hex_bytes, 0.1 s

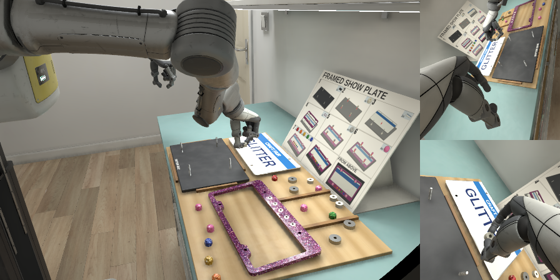R 79 421 934, 1 100 0, 68 -1 73, 3, tips 18 38 122, 18 66 123, 7 48 68, -11 46 60. L -196 289 1235, 0 100 0, -84 0 54, 14, tips 16 -29 122, 18 -72 123, 7 -47 80, -11 -43 72. Base. Camera 500, -3 39 92, 100 7 0

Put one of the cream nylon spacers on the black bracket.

92784D7E1800800800FFF800800800800800800800800800800800800800800800800800800DC2800800800800800800800800800800800800800800800
